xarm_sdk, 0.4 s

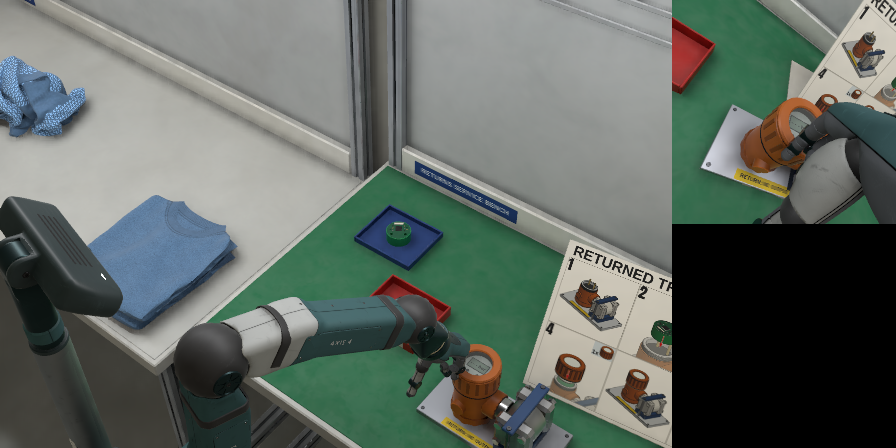R 448 -94 166, -20 6 -98, 94 -27 -21, 58, tips 16 -9 124, 13 85 127, 6 43 74. Base. Camera -386 -685 1570, 51 49 -71, 66 -75 -5
arm.set_servo_cartesian([448.4, -94.4, 165.9, -167.9, 0.0, 74.2])
arm.set_gripper_position(513)
arm.move_thumb(15.6, -9.0, 123.7)
arm.move_index(13.2, 84.7, 127.3)
arm.move_middle(6.1, 43.3, 73.9)
base.move(0.0, 0.0, 0.0)

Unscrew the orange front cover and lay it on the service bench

arm.set_servo_cartesian([427.6, -129.3, 166.2, -168.0, 0.0, 68.0])
arm.set_gripper_position(559)
arm.move_thumb(15.5, -8.9, 123.7)
arm.move_index(13.5, 96.0, 125.2)
arm.move_middle(6.0, 43.3, 73.6)
base.move(0.2, 0.0, 0.0)
